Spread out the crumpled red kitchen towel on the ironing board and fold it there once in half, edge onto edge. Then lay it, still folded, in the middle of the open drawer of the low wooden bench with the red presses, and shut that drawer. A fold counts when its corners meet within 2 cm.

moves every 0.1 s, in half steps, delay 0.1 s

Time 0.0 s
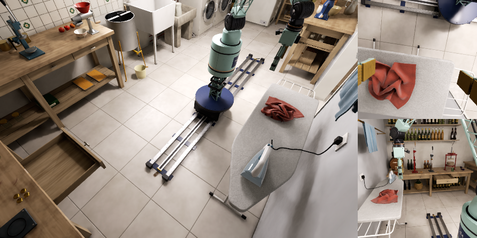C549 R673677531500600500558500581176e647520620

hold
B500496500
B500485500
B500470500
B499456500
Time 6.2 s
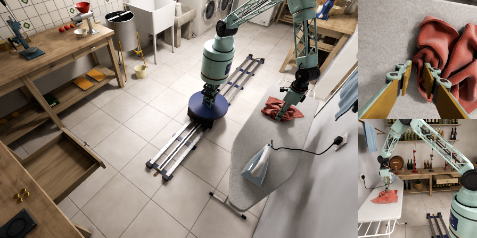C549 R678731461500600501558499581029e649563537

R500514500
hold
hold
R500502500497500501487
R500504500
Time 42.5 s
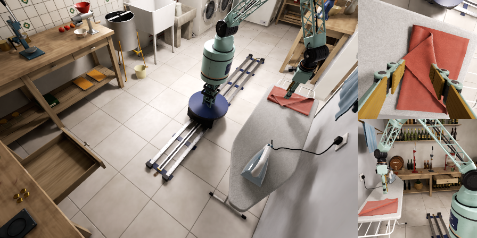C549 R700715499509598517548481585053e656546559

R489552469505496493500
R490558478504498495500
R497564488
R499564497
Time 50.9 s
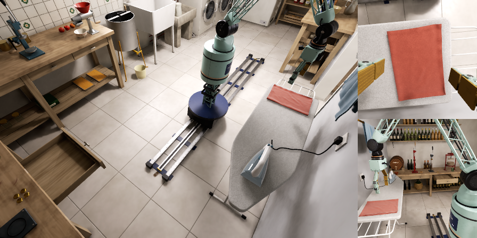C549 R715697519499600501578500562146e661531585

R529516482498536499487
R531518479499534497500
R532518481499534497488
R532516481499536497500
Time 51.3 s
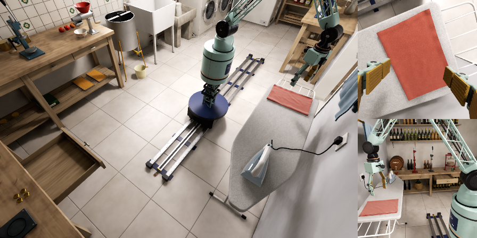C549 R721701515499600501592500539124e666536581

R532518481498536499488
R531518479498534499500
R530518480498534499487
R530516480499534497500
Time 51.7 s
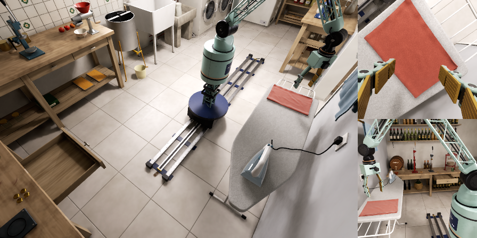C549 R728705511499600501599501513104e672541576

R529516482499536497487
R532518481498536499500
R532518481498534499487
R532518481498534499500
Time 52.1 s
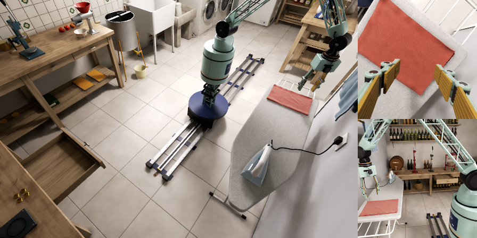C549 R734708506499600501599501486082e676546573

R530518480499536497487
R532518481499536497500
R530518480498534499490
R529516482498532499500
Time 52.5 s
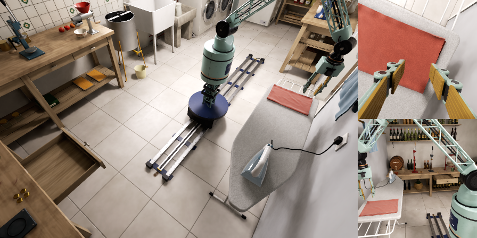C549 R741712502499600501592501461060e681551569

R524514484499526497500
R513508490499516497500
hold
hold
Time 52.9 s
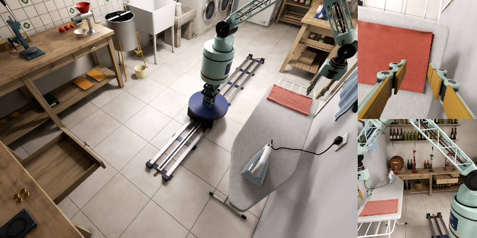C549 R746715499499600501583501444052e685556566

hold
R500516500
R500536500
R500564500
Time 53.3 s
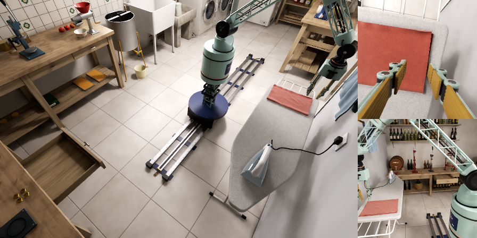C549 R746716499500600500583500444052e685556566

R500578500
R500574500
R500562500
R500542500
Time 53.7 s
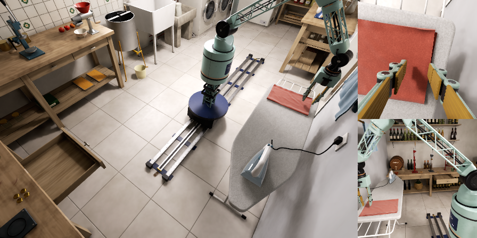C549 R746729499500600501583501444052e690564561

R500530500498500499487
R494514504
R490504509498500499490
R488504508498500499490
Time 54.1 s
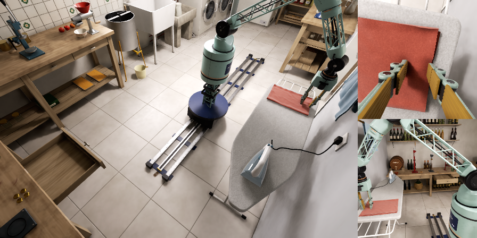C549 R746737499500600500583500444041e691567559

R485504509500500500490
R484506511502500501490
R484506511502500501490
R487506510502500501490
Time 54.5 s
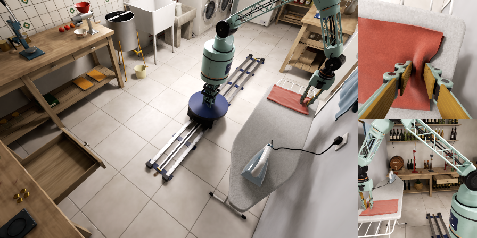C549 R743737501501600500583499444031e690565560

R488508508501500503490
R493508506501500503490
R497506503501500503490
R497506503502500501490
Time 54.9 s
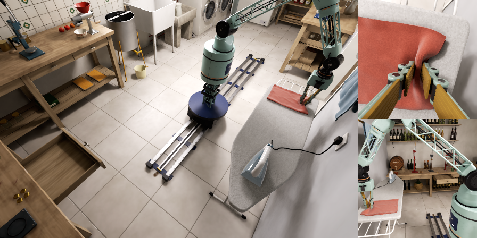C549 R742737502501600500583499444021e689564560

R499506502502500501493
R497506501500500500493
R499506502499500502493
hold
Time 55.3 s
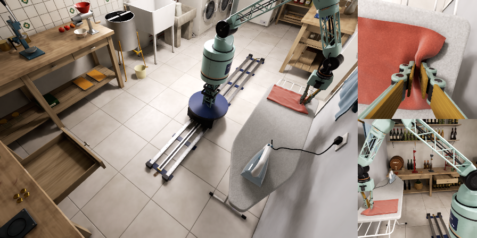C549 R741737502501600500583499444013e689564560

R499506502502500501495
R499504502502500501495
hold
hold
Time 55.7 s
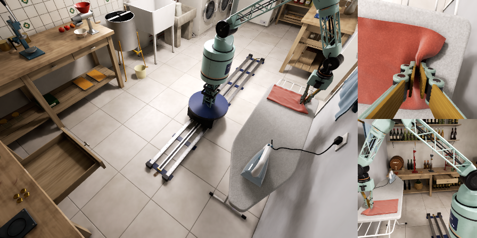C549 R741737502500600500583500444008e689564560

R497484503
R493462506
R488440508
R487432510
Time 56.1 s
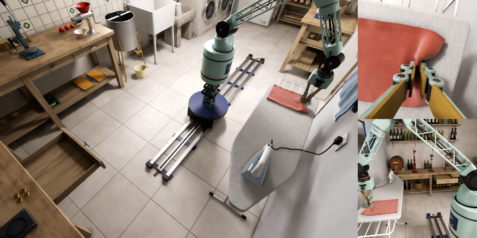C549 R741735503500600500583500444008e688562562

R481422514
R478412515
R473402517
R470398520
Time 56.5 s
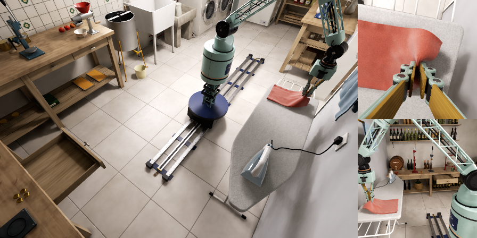C549 R737717505501600499583499444008e680550569

R469394521
R472394520
R476392516
R482390512
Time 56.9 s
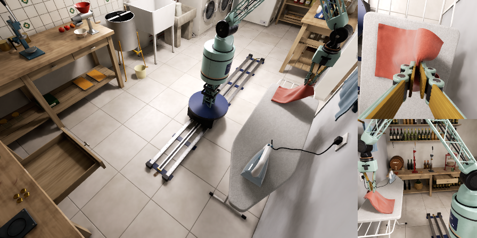C549 R731695510501600499583499444008e669537580

R488390508
R491394505
R495412502
R495434502
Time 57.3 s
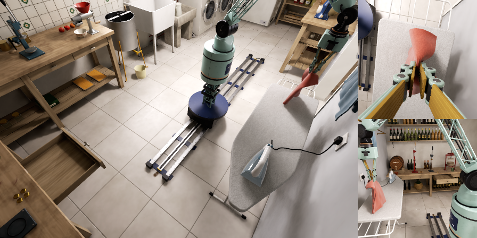C549 R727672512501600499583499444008e660529590

R497466501502500501500
R500488500
hold
hold
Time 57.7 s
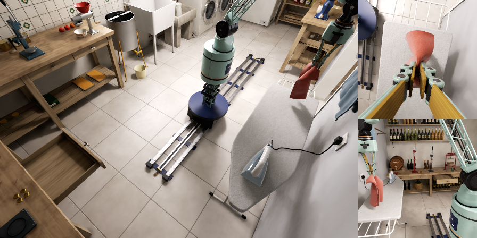C549 R727663512500600500583500444008e658527593

hold
R500500500
hold
hold
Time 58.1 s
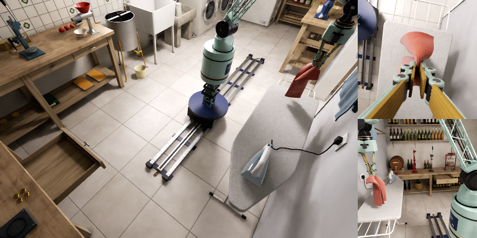C549 R727663512500600500583500444008e658527592

hold
hold
hold
hold
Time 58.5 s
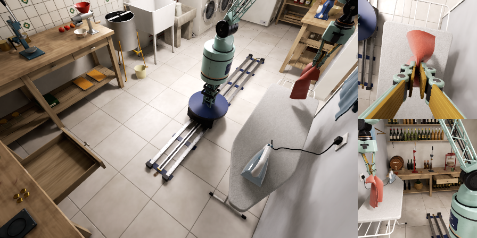C549 R727663512500600500583500444008e658527593

hold
hold
hold
hold
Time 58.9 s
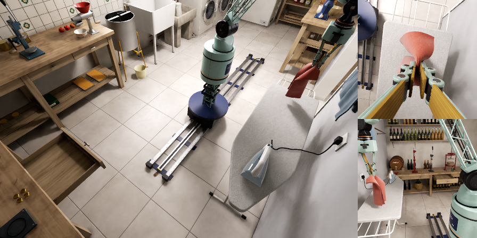C549 R727663512500600500583500444008e658527593

hold
hold
R472498490
R442498479
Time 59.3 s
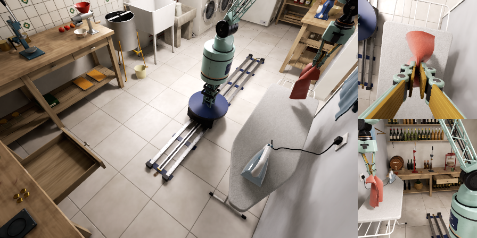C549 R727663512500600500583500444008e658527593

R416496468
R403496462
R395494461
R392494462
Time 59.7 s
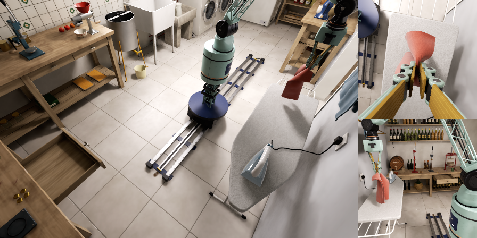C549 R711663506501600500583499444008e649524592

R395496461
R395498461
R395498461
R394498463
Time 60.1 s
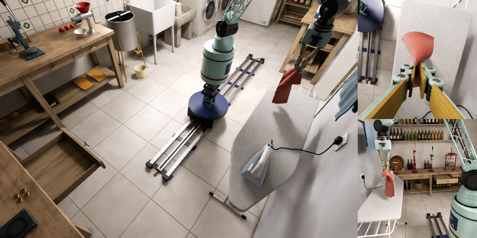C549 R688662498502600501583499444008e639522590

R393500465
R392502467
R394506467
R394508467
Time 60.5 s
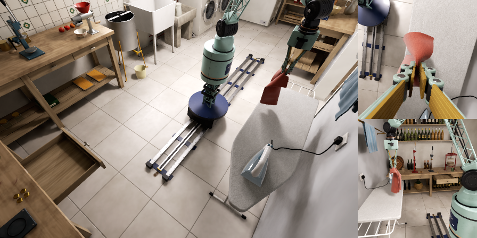C549 R666662491502600501583499444008e629521588

R393510471
R392512473
R392514473
R392514473
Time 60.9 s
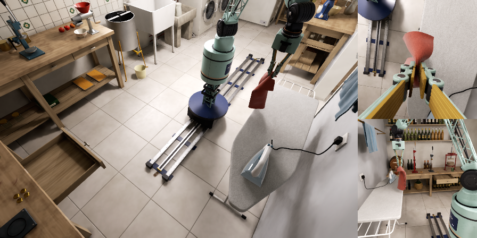C549 R643664485502600501583499444008e620522585

R393516476
R392518477
R390518477
R390518477
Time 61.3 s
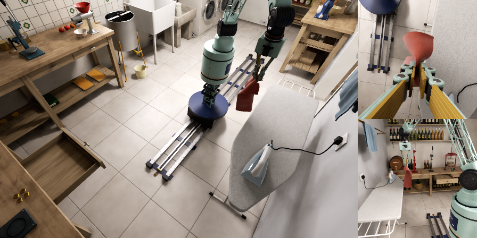C549 R620667479502600501583499444008e611523580

R392520477
R393522480
R392524482
R392528482
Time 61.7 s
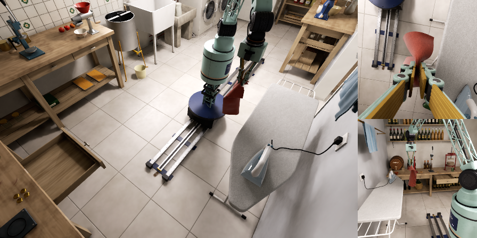C549 R597671475502600501583499444008e602526575

R392532484
R393536486
R396538490
R397540492
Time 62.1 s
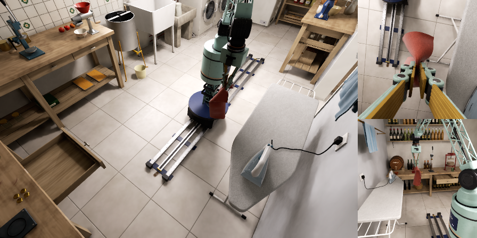C549 R574678472502600501583499444008e591530569

R396544494498502504500
R398548495
R400552498498502504500
R402554499
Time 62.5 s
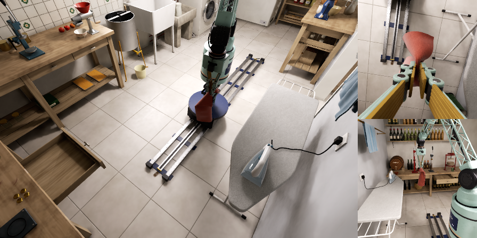C549 R552687471502600501582499443008e579536563

R403556502
R403556504498502504500
R403558504
R404558504
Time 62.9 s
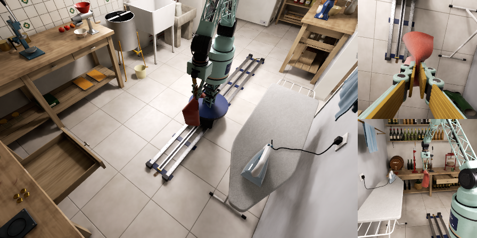C549 R532699471502600501582499442008e566543558

R403560502498502504500
R403558504
R403558504
R406556505498502504500
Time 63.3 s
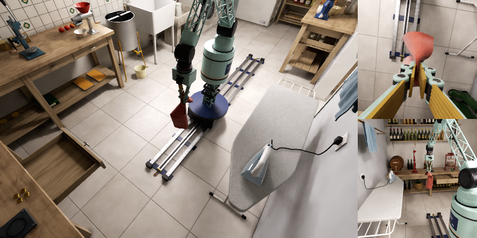C549 R511711472502600501581499442008e553552553

R418552504
R434542502
R461524500
hold
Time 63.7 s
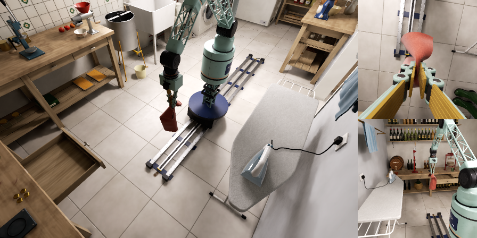C549 R493721473502600501581498441008e541561550

hold
hold
hold
R501500498500502500500
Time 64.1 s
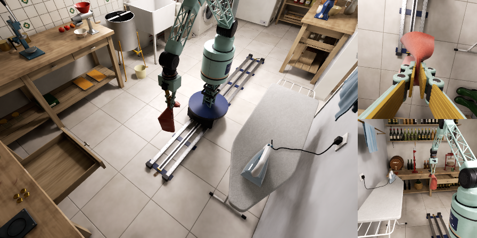C549 R492722474500600500581500441008e540562550

hold
hold
hold
B500499500
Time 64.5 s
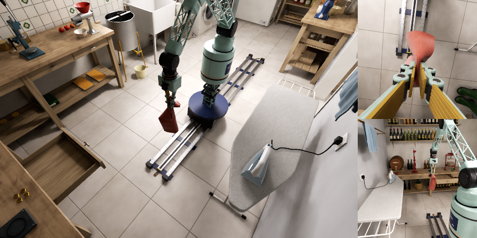C549 R492722473500600500580500440008e540562549

B500494500
B500488500
B500481500
B499475500
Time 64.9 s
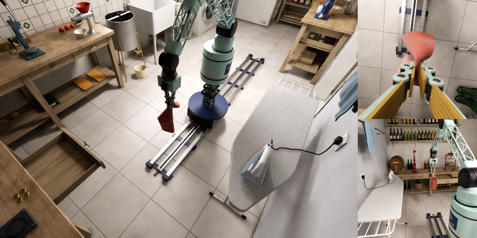C549 R491722472500600500580500440008e539561548

B499469500
B500464500
B500459501
B499454501
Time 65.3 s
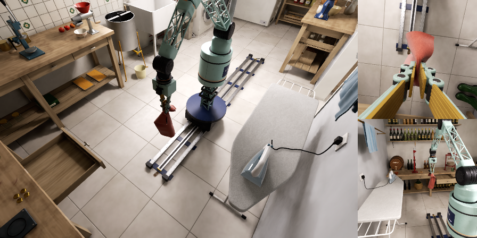C549 R483722461500600500580500440008e531562538

B499449500
R500500500 B500445500
B499441501
B499438501
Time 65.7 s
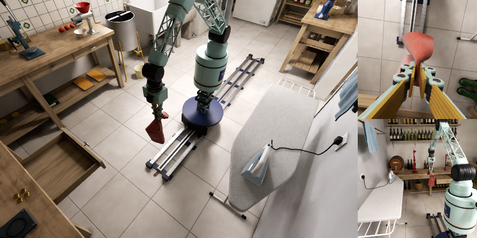C549 R471722444500600500580500441008e519562521

B499435500
B499433500
B499431501
B499430501
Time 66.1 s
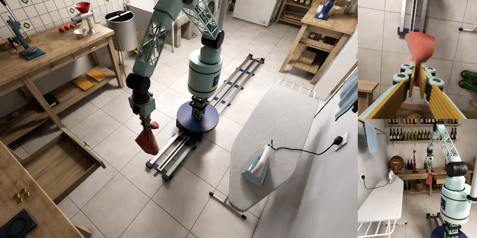C549 R455722422500600500581500441008e503562498

B499429501
B499429500
B499429500
B498430500
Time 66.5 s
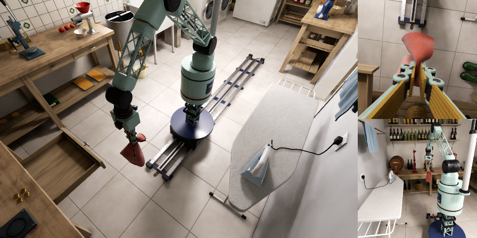C549 R438722398500600500581500441008e486562474

B498431501
B499433501
B499436500
B499438500
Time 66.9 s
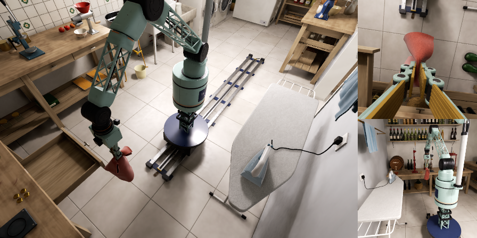C549 R422722377501600500581499441008e468562451

B499442500
B499445501
B499449501
B499454500
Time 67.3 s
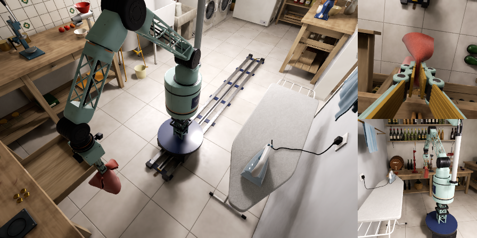C549 R405722354500600500581500441008e453562430

B499460500
B499465500
R500500500499500502500 B500470500
R500498500 B500475500
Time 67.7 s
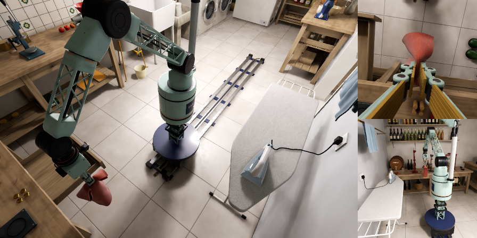C549 R395722339501600500581500441008e443562416

R502498501 B499481500
B499487500
hold
hold
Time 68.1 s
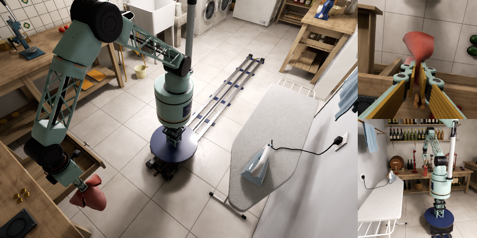C549 R390722333500600500581500441008e438562409

hold
hold
hold
hold
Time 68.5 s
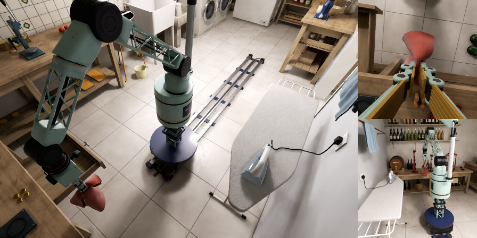C549 R390722333500600500581500441008e438561409

R500500500
hold
hold
hold
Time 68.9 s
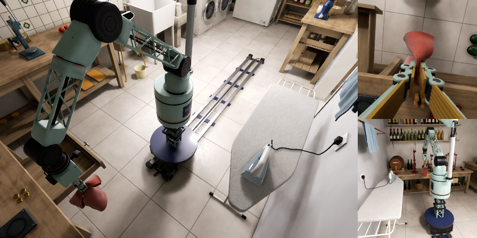C549 R390722332500600500581500441008e438561409

hold
hold
hold
hold
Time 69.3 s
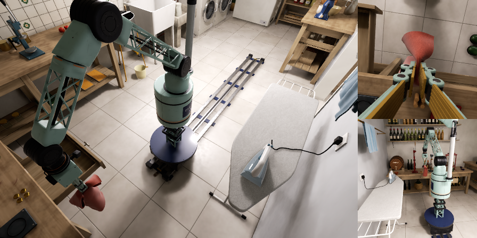C549 R390722332500600500581500441008e438561409

hold
hold
hold
hold
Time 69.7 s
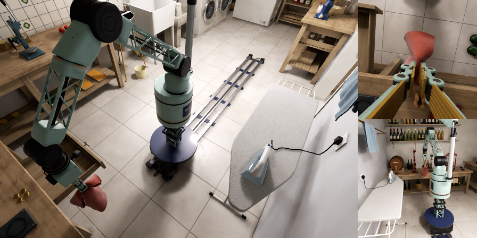C549 R390722332500600500581500441008e438561409

R481518509
R459540519
R440562528
R431570533
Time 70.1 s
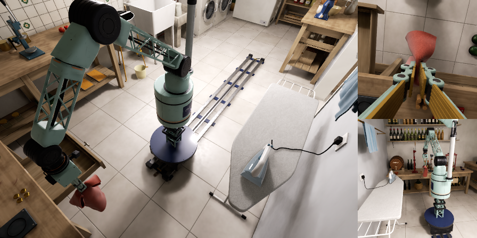C549 R388725334499600500581501441008e435564408

R426574535
R423574537
R423574537
R423574537
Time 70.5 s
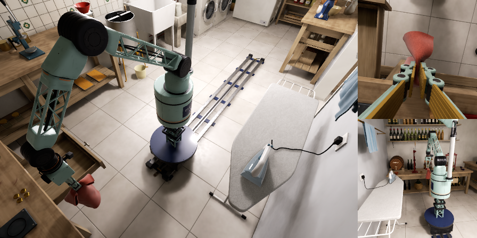C549 R371742342501600500581499441008e421574408

R422572538
R421570542
R420564544
R419558550497502503500
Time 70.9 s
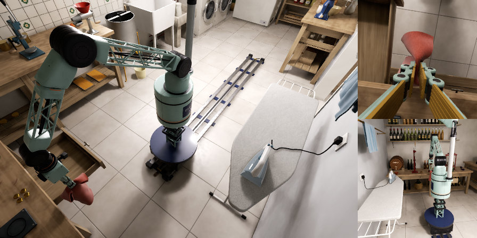C549 R356755349501600500581499441008e408586409

R418550554495502502500
R414546559493500501500
R415542561491500500500
R414538563491500500500
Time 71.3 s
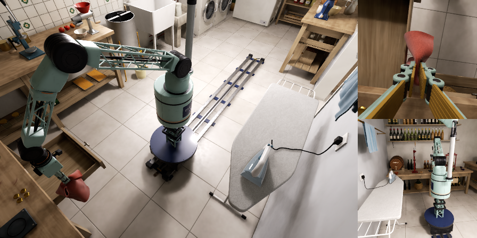C549 R337769361502600498581497441008e394596415

R416534564493502501500
R416534564493502501500
R417532560493500501500
R420532559493500501500
